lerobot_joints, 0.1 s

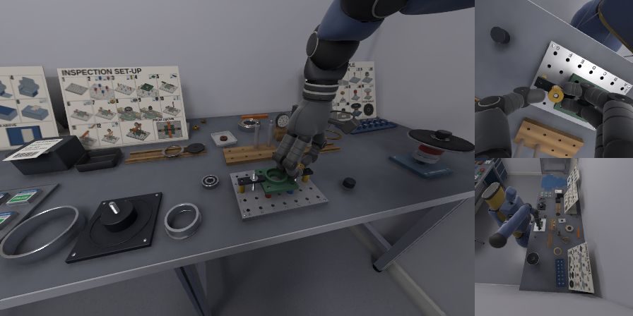R joints 146 45 -106 137 -77 45 60, 459 -185 61, -1 0 -100, -54 84 1, 26, tips 0 -25 158, 15 23 160, -15 23 160. Torso joints 282. Base. Head -3 34. Camera 142 -9 317, 83 -4 -56, -5 -100 0
{"j1.pos": 146.1, "j2.pos": 44.5, "j3.pos": -105.9, "j4.pos": 137.4, "j5.pos": -77.0, "j6.pos": 44.6, "j7.pos": 59.7, "grip.pos": 17, "thumb_x.pos": 0.0, "thumb_y.pos": -25.3, "thumb_z.pos": 158.2, "index_x.pos": 15.2, "index_y.pos": 23.4, "index_z.pos": 159.8, "middle_x.pos": -15.2, "middle_y.pos": 23.2, "middle_z.pos": 160.0, "t1.pos": 282.3, "forward.pos": 0.0, "left.pos": 0.0, "turn_left.pos": 0.0, "pan.pos": -3.0, "tilt.pos": 34.0}

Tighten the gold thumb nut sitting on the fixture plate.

{"j1.pos": 146.6, "j2.pos": 44.2, "j3.pos": -106.3, "j4.pos": 137.2, "j5.pos": -76.8, "j6.pos": 45.0, "j7.pos": 35.6, "grip.pos": 17, "thumb_x.pos": 0.0, "thumb_y.pos": -25.2, "thumb_z.pos": 158.2, "index_x.pos": 15.2, "index_y.pos": 23.5, "index_z.pos": 159.7, "middle_x.pos": -15.2, "middle_y.pos": 22.8, "middle_z.pos": 159.9, "t1.pos": 280.9, "forward.pos": 0.0, "left.pos": 0.0, "turn_left.pos": 0.0, "pan.pos": -3.0, "tilt.pos": 34.1}
